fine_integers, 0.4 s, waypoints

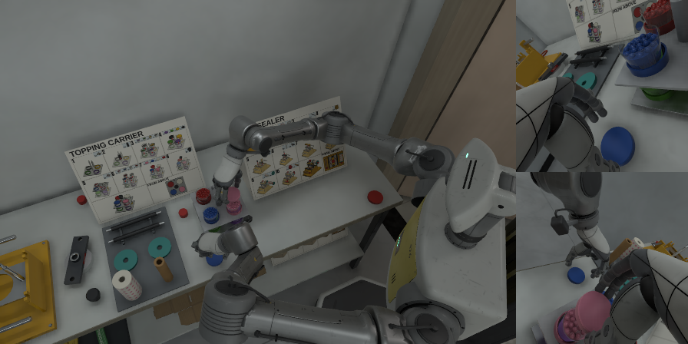R 665 -95 180, 0 2 -100, 25 97 2, 55, tips 12 11 134, 26 82 135, 7 83 135, -10 44 67. L 665 70 52, 2 1 -100, -100 -9 -2, 66, tips 12 -10 134, 26 -91 135, 7 -92 135, -11 -44 71. Base. Camera 336 480 1203, 22 -55 -81, -93 -36 -1
66481,-9495,17985,3936,31144,276,5468,1213,1137,13425,2569,8181,13525,691,8269,13536,-1045,4441,6724,66502,6981,5150,-23071,21070,-101,6572,1190,-981,13400,2551,-9146,13550,723,-9201,13524,-1061,-4365,7113,0,0,0

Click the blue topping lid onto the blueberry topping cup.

66335,-9559,15564,3900,31138,259,3976,1122,1555,13363,2540,7923,13491,691,8167,13520,-1043,4443,6715,66546,7169,2107,-23097,21087,-210,6558,1214,-1043,13418,2513,-9112,13550,721,-9217,13527,-1059,-4365,7123,0,-2,-4
